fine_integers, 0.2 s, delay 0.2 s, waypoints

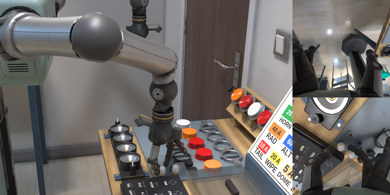R 458 -306 45, 0 0 -100, 63 78 0, 32, tips 0 -26 145, 23 102 129, 0 24 147, -23 98 133. L 447 318 194, 0 0 -100, 0 -100 0, 126, tips 0 76 145, 23 -100 131, 0 -74 147, -23 -100 131. Base. Camera 305 -1280 646, 10 92 -37, 99 -11 1
45762,-30561,4461,10514,29603,12,3246,0,-2597,14511,2303,10192,12939,0,2419,14653,-2303,9809,13311,44708,31778,19400,-31412,-10,33,12610,0,7555,14499,2303,-10019,13136,0,-7406,14654,-2303,-10019,13136,0,0,0

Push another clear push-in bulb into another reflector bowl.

45703,-30524,4034,10578,29597,-5,3403,0,-2589,14519,2303,10222,12913,0,2453,14661,-2303,10387,12729,44667,31725,19428,-31409,-6,19,12610,0,7575,14486,2303,-10341,12816,0,-7407,14654,-2303,-10341,12817,-76,65,4
